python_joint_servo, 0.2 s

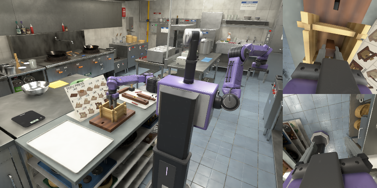R joints 153 -7 -29 77 49 -100 5, 528 -363 378, 0 0 -100, 0 -100 0, 94. L joints 78 30 -83 128 138 -116 59, -1 567 117, -1 1 -100, 1 100 1, 29. Torso joints 757. Base. Camera -963 -268 805, 78 46 -42, 52 -86 2
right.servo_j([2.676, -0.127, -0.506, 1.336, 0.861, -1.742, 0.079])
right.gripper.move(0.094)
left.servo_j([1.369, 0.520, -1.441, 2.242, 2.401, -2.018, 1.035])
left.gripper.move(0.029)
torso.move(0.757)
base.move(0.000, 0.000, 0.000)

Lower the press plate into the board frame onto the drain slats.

left.servo_j([1.367, 0.520, -1.435, 2.243, 2.402, -2.013, 1.031])
left.gripper.move(0.000)
